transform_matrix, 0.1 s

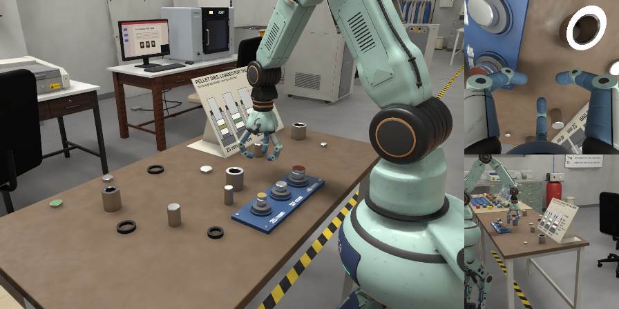R 254 -308 79, -1 1 -100, 69 -72 -1, 50, tips 0 -33 134, 28 16 134, -29 16 134. Base. Camera 311 693 511, 3 -92 -39, -100 -3 0
matrix: 0.722 0.692 -0.008 0.254 0.692 -0.722 0.005 -0.308 -0.002 -0.009 -1.000 0.079; gripper: 0.050; thumb: 0.000 -0.033 0.134; index: 0.028 0.016 0.134; middle: -0.029 0.016 0.134
base: 0.000 0.000 0.000

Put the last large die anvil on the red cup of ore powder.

matrix: 0.722 0.692 0.000 0.305 0.692 -0.722 0.005 -0.323 0.003 -0.003 -1.000 0.078; thumb: 0.000 -0.034 0.134; middle: -0.028 0.017 0.134
